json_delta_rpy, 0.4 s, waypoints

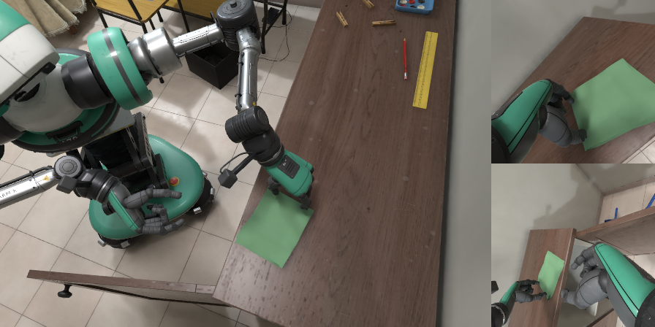R 508 199 882, 24 95 -18, 78 -30 -55, 26, tips 15 18 124, 15 75 125, 6 44 74, -10 40 66, -21 39 59. L 574 433 824, 0 0 -100, -84 -55 0, 36, tips 15 -12 125, 15 -82 126, 7 -44 75, -10 -40 66, -21 -39 60. Camera 780 285 1454, -46 14 -88, 42 90 -8

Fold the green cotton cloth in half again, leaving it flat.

{"right": {"position": {"x": -0.8, "y": -0.5, "z": 0.5}, "thumb": {"thumb_x": 0.1, "thumb_y": 0.0, "thumb_z": 0.0}, "index": {"index_x": 0.3, "index_y": 0.1, "index_z": 0.0}, "middle": {"middle_x": -0.1, "middle_y": 0.0, "middle_z": -0.3}, "ring": {"ring_x": -0.1, "ring_y": 0.2, "ring_z": 0.0}, "little": {"little_x": -0.5, "little_y": -0.1, "little_z": -0.4}}, "left": {"position": {"x": 0.1, "y": -0.1, "z": -4.0}, "rotation": {"roll": 0.1, "pitch": 0.0, "yaw": -0.5}, "thumb": {"thumb_x": 0.2, "thumb_y": 0.1, "thumb_z": 0.0}, "index": {"index_x": 0.0, "index_y": -0.2, "index_z": 0.0}, "middle": {"middle_x": 0.0, "middle_y": 0.1, "middle_z": 0.0}, "ring": {"ring_x": -0.3, "ring_y": -0.3, "ring_z": -0.5}, "little": {"little_x": 0.3, "little_y": 0.0, "little_z": 0.0}}}
